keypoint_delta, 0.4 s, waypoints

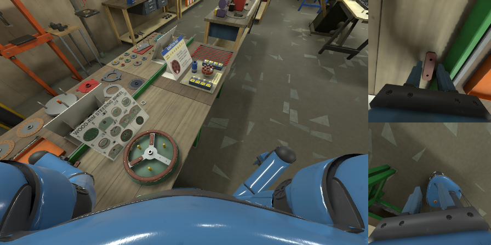R 437 747 180, 0 100 0, 35 0 -94, 40. L -727 821 193, -11 99 3, -96 -11 25, 36. Base. Camera 848, 0 83 55, 100 0 0

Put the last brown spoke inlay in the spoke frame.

L499515501500499500500499500 B500500500
